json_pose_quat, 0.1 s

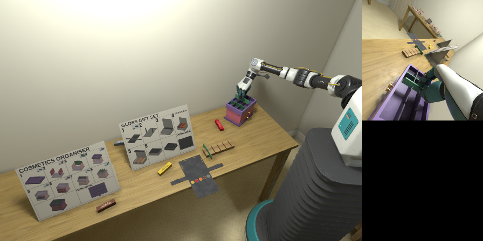R 391 -576 959, 7 7 -100, 62 78 10, 0, tips 15 40 124, 24 53 125, 7 53 125, -10 43 56, -22 41 51. Base. Camera 640 740 1981, 10 -71 -69, -99 -12 -2
{"arm": {"position": [0.391, -0.576, 0.959], "rotation": [0.020, 0.328, 0.943, 0.044], "gripper": 0.000, "thumb": [0.015, 0.040, 0.124], "index": [0.024, 0.053, 0.125], "middle": [0.007, 0.053, 0.125], "ring": [-0.010, 0.043, 0.056], "little": [-0.022, 0.041, 0.051]}, "base": [0.000, 0.000, 0.000]}

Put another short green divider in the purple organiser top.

{"arm": {"position": [0.391, -0.577, 0.955], "rotation": [0.005, 0.328, 0.943, 0.051], "thumb": [0.016, 0.055, 0.118], "index": [0.022, 0.045, 0.121], "middle": [0.005, 0.045, 0.121], "little": [-0.021, 0.041, 0.052]}}
